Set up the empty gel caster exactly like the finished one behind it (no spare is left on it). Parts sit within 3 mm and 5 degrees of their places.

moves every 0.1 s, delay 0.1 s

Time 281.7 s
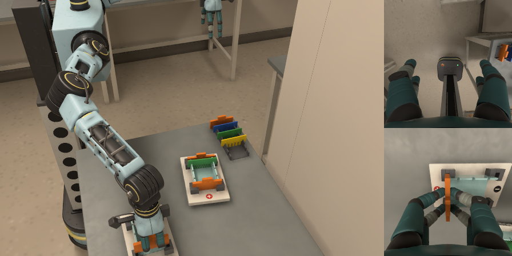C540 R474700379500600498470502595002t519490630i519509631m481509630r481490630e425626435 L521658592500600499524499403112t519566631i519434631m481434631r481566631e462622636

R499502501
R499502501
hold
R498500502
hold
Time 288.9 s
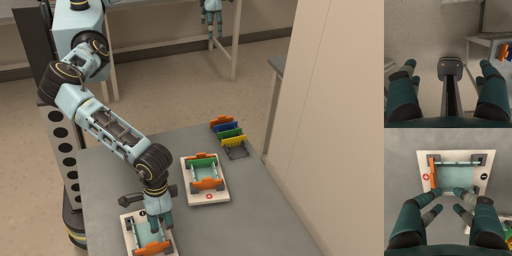C540 R480694392500600498470502595019t519482631i519518631m481518631r481482631e421620436 L521658592500600499524499403112t519566631i519434631m481434631r481566631e462622636

R524496561
R524499563
R523499564
R523498564
R523498564e513500500
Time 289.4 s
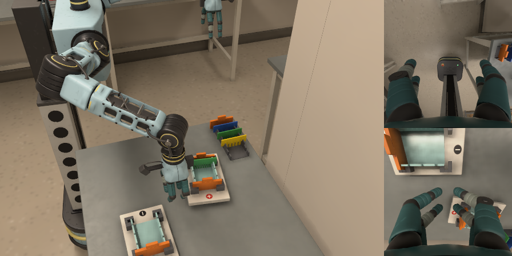C540 R491693419500600497470503595019t519482631i519518631m481518631r481482631e421615438 L521658592500600499524499403112t519566631i519434631m481434631r481566631e462622636

R523499564
R523500564
R523500564
R522500564
R522500564
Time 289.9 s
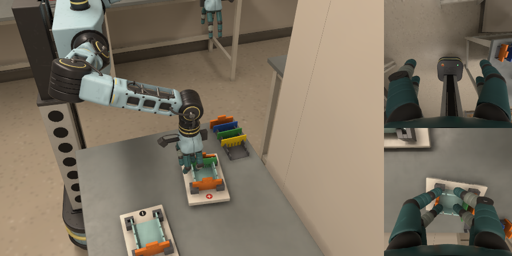C540 R500693442500600497470502595019t519482631i519518631m481518631r481482631e426617437 L521658592500600499524499403112t519566631i519434631m481434631r481566631e462622636

R522499564
R522499564
R522499564
R522500563
R523500563501501499500
